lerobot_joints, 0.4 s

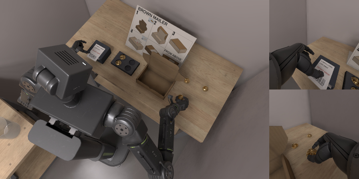R joints -39 44 8 124 -10 -49 125, 389 -404 94, 65 24 -72, 35 -94 0, 16, tips 13 19 104, 13 56 105, 6 38 53, -9 35 47, -18 35 43. L joints -24 28 3 137 5 -59 85, 420 260 162, 52 -46 -72, -67 -74 0, 43, tips 12 -2 105, 13 -77 106, 6 -37 62, -8 -34 55, -18 -33 50. Torso joints 856. Base. Camera -21 -294 1200, 29 15 -95, 43 -90 -1
{"right_j1.pos": -39.1, "right_j2.pos": 43.9, "right_j3.pos": 8.3, "right_j4.pos": 123.6, "right_j5.pos": -10.5, "right_j6.pos": -48.6, "right_j7.pos": 125.3, "right_grip.pos": 20, "right_thumb_x.pos": 12.8, "right_thumb_y.pos": 18.8, "right_thumb_z.pos": 104.3, "right_index_x.pos": 12.9, "right_index_y.pos": 56.3, "right_index_z.pos": 105.3, "right_middle_x.pos": 5.8, "right_middle_y.pos": 38.2, "right_middle_z.pos": 52.6, "right_ring_x.pos": -8.7, "right_ring_y.pos": 35.0, "right_ring_z.pos": 47.3, "right_little_x.pos": -18.1, "right_little_y.pos": 34.7, "right_little_z.pos": 42.9, "left_j1.pos": -24.3, "left_j2.pos": 27.8, "left_j3.pos": 3.4, "left_j4.pos": 137.4, "left_j5.pos": 5.1, "left_j6.pos": -59.1, "left_j7.pos": 85.0, "left_grip.pos": 53, "left_thumb_x.pos": 12.5, "left_thumb_y.pos": -1.5, "left_thumb_z.pos": 104.6, "left_index_x.pos": 12.9, "left_index_y.pos": -77.3, "left_index_z.pos": 105.5, "left_middle_x.pos": 5.5, "left_middle_y.pos": -37.0, "left_middle_z.pos": 62.1, "left_ring_x.pos": -7.9, "left_ring_y.pos": -34.1, "left_ring_z.pos": 55.3, "left_little_x.pos": -17.8, "left_little_y.pos": -32.9, "left_little_z.pos": 49.9, "t1.pos": 855.6, "forward.pos": 0.0, "left.pos": 0.0, "turn_left.pos": 0.0}

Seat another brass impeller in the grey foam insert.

{"right_j1.pos": -23.9, "right_j2.pos": 40.3, "right_j3.pos": -9.0, "right_j4.pos": 133.3, "right_j5.pos": -13.8, "right_j6.pos": -63.9, "right_j7.pos": 118.0, "right_grip.pos": 1, "right_thumb_x.pos": 13.7, "right_thumb_y.pos": 31.0, "right_thumb_z.pos": 101.5, "right_index_x.pos": 14.5, "right_index_y.pos": 44.3, "right_index_z.pos": 102.2, "right_middle_x.pos": 5.8, "right_middle_y.pos": 38.2, "right_middle_z.pos": 52.5, "right_ring_x.pos": -8.8, "right_ring_y.pos": 35.2, "right_ring_z.pos": 47.1, "right_little_x.pos": -17.8, "right_little_y.pos": 34.7, "right_little_z.pos": 42.7, "left_j1.pos": -24.3, "left_j2.pos": 27.8, "left_j3.pos": 3.5, "left_j4.pos": 137.4, "left_j5.pos": 5.2, "left_j6.pos": -59.2, "left_j7.pos": 85.0, "left_grip.pos": 53, "left_thumb_x.pos": 12.5, "left_thumb_y.pos": -1.8, "left_thumb_z.pos": 104.6, "left_index_x.pos": 13.0, "left_index_y.pos": -76.7, "left_index_z.pos": 105.5, "left_middle_x.pos": 5.5, "left_middle_y.pos": -37.0, "left_middle_z.pos": 62.2, "left_ring_x.pos": -8.0, "left_ring_y.pos": -33.4, "left_ring_z.pos": 54.6, "left_little_x.pos": -17.4, "left_little_y.pos": -33.3, "left_little_z.pos": 49.0, "t1.pos": 855.2, "forward.pos": 0.0, "left.pos": 0.0, "turn_left.pos": 0.0}
